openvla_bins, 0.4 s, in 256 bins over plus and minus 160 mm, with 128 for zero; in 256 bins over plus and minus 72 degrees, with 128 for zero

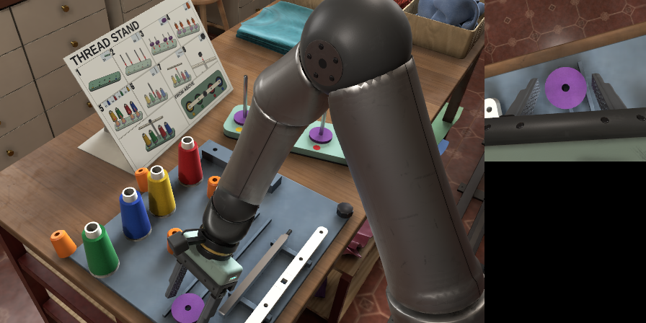R -96 250 799, -39 87 30, -69 -50 52, 72. Base. Camera 762, 1 -73 -68

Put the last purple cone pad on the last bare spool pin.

128 128 128 128 128 128 100 128 128 128
